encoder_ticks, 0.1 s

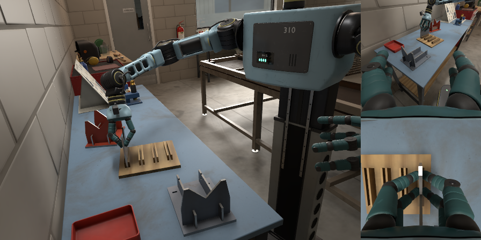R joints 67 57 -75 80 -84 67 -137, 558 -287 92, 16 35 -92, 90 -44 -1, 0, tips 18 -7 130, 19 7 130, -19 7 130, -19 -7 130. L joints -31 41 37 122 123 -76 20, 366 265 234, 36 -90 -25, -93 -37 -2, 112, tips 19 66 131, 19 -66 131, -19 -66 131, -19 66 131. Torso joints 770. Base. Camera 821 435 477, -53 -75 -39, -79 60 -8
2810,2700,1191,2960,1087,2809,494,0,18,-7,130,19,7,130,-19,7,130,-19,-7,130,1695,2514,2472,3437,3444,1182,2278,112,19,66,131,19,-66,131,-19,-66,131,-19,66,131,770,0,0,2048

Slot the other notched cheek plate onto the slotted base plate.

2848,2717,1208,2991,1093,2857,521,0,18,16,115,19,-29,102,-19,-30,102,-19,29,103,1694,2512,2474,3437,3444,1181,2277,112,19,66,131,19,-66,131,-19,-66,131,-19,66,131,770,0,0,2048
